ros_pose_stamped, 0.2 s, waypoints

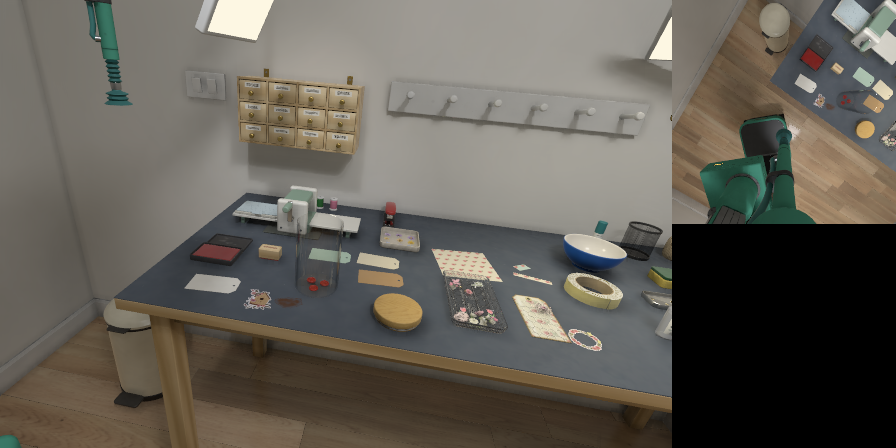R 399 -263 400, 0 0 -100, 0 -100 0, 40. Camera -168 -208 468, 72 -56 -41, -58 -81 8
pose: {position: {x: 0.3992, y: -0.2627, z: 0.3998}, orientation: {x: 1.000, y: 0.000, z: 0.000, w: 0.000}}
gripper: {position: 0.0400}

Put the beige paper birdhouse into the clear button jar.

pose: {position: {x: 0.3995, y: -0.2721, z: 0.3853}, orientation: {x: 1.000, y: 0.000, z: 0.000, w: 0.000}}
